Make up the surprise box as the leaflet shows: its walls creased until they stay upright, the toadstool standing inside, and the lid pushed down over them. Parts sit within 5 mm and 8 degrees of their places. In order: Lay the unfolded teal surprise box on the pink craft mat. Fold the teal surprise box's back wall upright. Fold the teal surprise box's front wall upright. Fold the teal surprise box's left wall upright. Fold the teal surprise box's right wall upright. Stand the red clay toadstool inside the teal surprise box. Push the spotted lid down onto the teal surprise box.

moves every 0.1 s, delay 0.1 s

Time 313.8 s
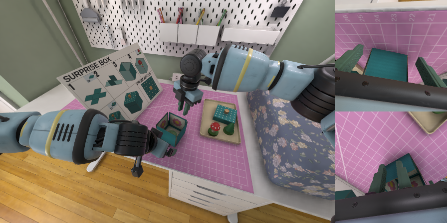C545 R519596340491600500553505416024e586540295 L496613309529586543417501555110e404552280

R518489490498529506500 L495490492501500499500
R519491488498529506500e532495487 L495490493501500500500
R519494486497530506500 L496492494501500500500
R518496485497530506500 L497495496
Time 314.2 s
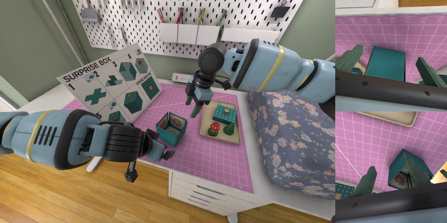C545 R526591336482598503511505401063e599538291 L493608305530585544417500555110e401550278

R518498485498529506500 L499498498
R518499486500529506500
R517500489502530505500
R515501492504530504500e521497484 L500500500
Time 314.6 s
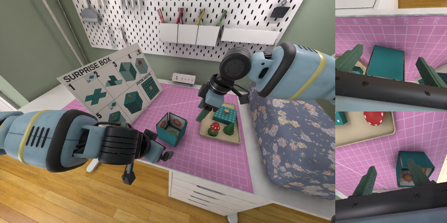C545 R534590329476596511465502406063e613539283 L493607304530584545417500555110e400549278

R514502493505529504500e518495485
R514503492505529504500e515501487
R515503492505530503500e513504489
R515503492505530503500e510503491
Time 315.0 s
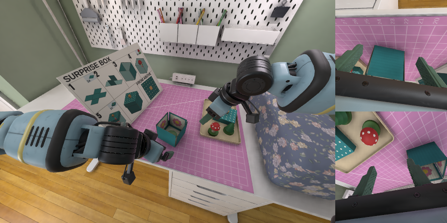C545 R540591326479593529428505431063e621538276 L493607304530584544417500555110e400549278

R516504492505530504500e509500491
R516505492505530504500
R516504492505530504500
R515504492505529503500
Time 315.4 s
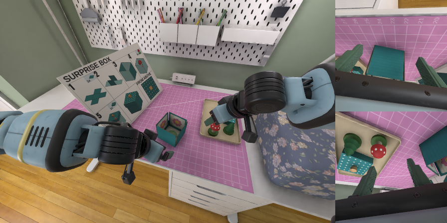C545 R547592322491590543405504470063e625539272 L493607304530584545417500555110e400549278

R512504493504524503500
R508503494503517502500
R505501497501509501500
hold
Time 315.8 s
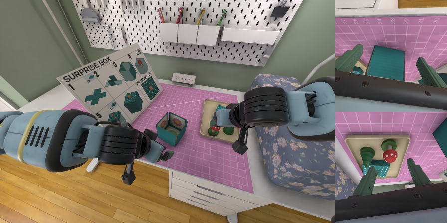C545 R552594319503587550400501506063e625542272 L493607304530584544417500555110e400549278

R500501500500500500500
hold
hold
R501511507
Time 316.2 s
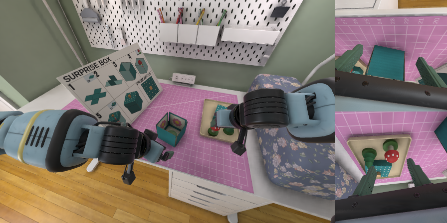C545 R553594319504586550400500508063e625542272 L493607304530584545417500555110e400549278

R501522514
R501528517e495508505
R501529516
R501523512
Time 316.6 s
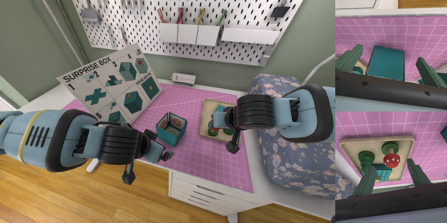C545 R553602323504587550400500508063e624545273 L493607304530585544417500555110e400549278

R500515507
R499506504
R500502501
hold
